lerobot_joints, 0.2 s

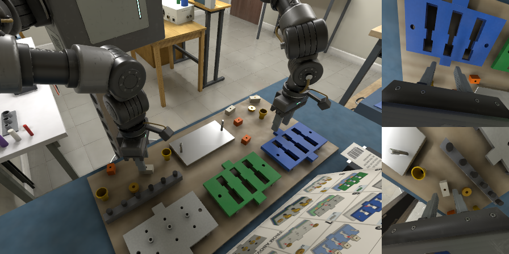R joints 99 24 -115 117 -67 -2 -46, 448 -174 67, 0 0 -100, 72 -69 0, 35. L joints 98 17 -126 65 -62 21 -48, 641 244 67, 0 0 -100, -15 -99 0, 44. Torso joints 780. Camera 799 -312 554, -52 48 -71, 68 73 -1
{"right_j1.pos": 98.6, "right_j2.pos": 24.0, "right_j3.pos": -115.4, "right_j4.pos": 116.5, "right_j5.pos": -66.8, "right_j6.pos": -2.5, "right_j7.pos": -46.2, "right_grip.pos": 32, "left_j1.pos": 98.1, "left_j2.pos": 16.7, "left_j3.pos": -125.8, "left_j4.pos": 65.1, "left_j5.pos": -62.1, "left_j6.pos": 20.8, "left_j7.pos": -47.6, "left_grip.pos": 40, "t1.pos": 779.7}

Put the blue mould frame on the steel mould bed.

{"right_j1.pos": 98.6, "right_j2.pos": 23.9, "right_j3.pos": -115.4, "right_j4.pos": 116.4, "right_j5.pos": -66.7, "right_j6.pos": -2.4, "right_j7.pos": -46.3, "right_grip.pos": 32, "left_j1.pos": 96.1, "left_j2.pos": 16.5, "left_j3.pos": -126.1, "left_j4.pos": 64.0, "left_j5.pos": -60.8, "left_j6.pos": 19.8, "left_j7.pos": -47.9, "left_grip.pos": 40, "t1.pos": 779.7}
